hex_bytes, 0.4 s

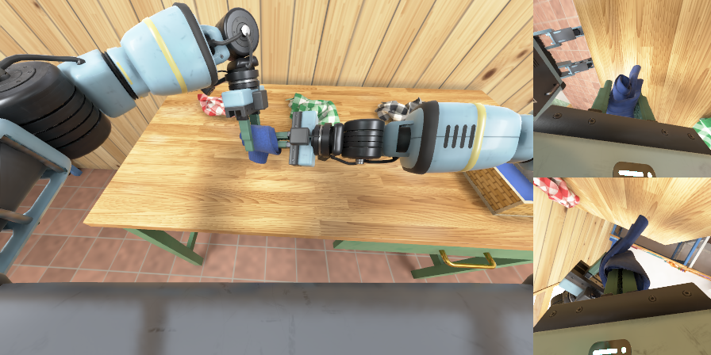R -8 296 315, -92 28 29, -8 58 -81, 4. L -32 309 321, 13 89 -43, 38 36 85, 35. Base. Head 0 55. Camera 1243, 0 82 57, 100 0 0

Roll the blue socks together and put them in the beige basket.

7FA7FC7BB800800800FB68027FA7FF7FD7FE7FBAEB800800800800800
